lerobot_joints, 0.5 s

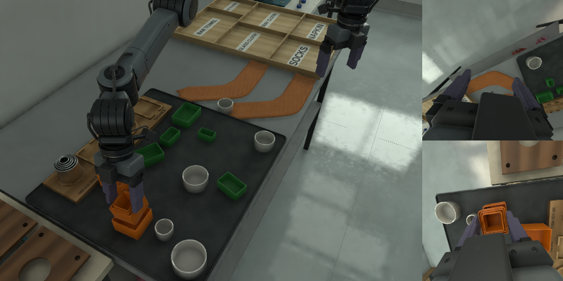R joints 27 28 35 45 -23 -66 28, 512 -670 112, 24 -12 -96, -74 -67 -10, 60. L joints 13 -6 -43 101 11 -115 33, 390 -38 231, 0 0 -100, 0 -100 0, 94. Torso joints 595. Base. Camera 992 -665 744, -65 28 -71, 39 92 0
{"right_j1.pos": 27.1, "right_j2.pos": 28.2, "right_j3.pos": 35.3, "right_j4.pos": 44.7, "right_j5.pos": -22.8, "right_j6.pos": -66.5, "right_j7.pos": 27.5, "right_grip.pos": 64, "left_j1.pos": 13.1, "left_j2.pos": -5.9, "left_j3.pos": -42.9, "left_j4.pos": 101.1, "left_j5.pos": 10.8, "left_j6.pos": -115.1, "left_j7.pos": 33.2, "left_grip.pos": 100, "t1.pos": 595.4, "forward.pos": 0.0, "left.pos": 0.0, "turn_left.pos": 0.0}

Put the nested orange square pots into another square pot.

{"right_j1.pos": 27.1, "right_j2.pos": 28.5, "right_j3.pos": 34.8, "right_j4.pos": 42.6, "right_j5.pos": -22.1, "right_j6.pos": -64.4, "right_j7.pos": 26.9, "right_grip.pos": 55, "left_j1.pos": 13.1, "left_j2.pos": -6.0, "left_j3.pos": -42.8, "left_j4.pos": 101.1, "left_j5.pos": 10.8, "left_j6.pos": -115.1, "left_j7.pos": 33.1, "left_grip.pos": 100, "t1.pos": 595.4, "forward.pos": 0.1, "left.pos": 0.0, "turn_left.pos": 0.0}
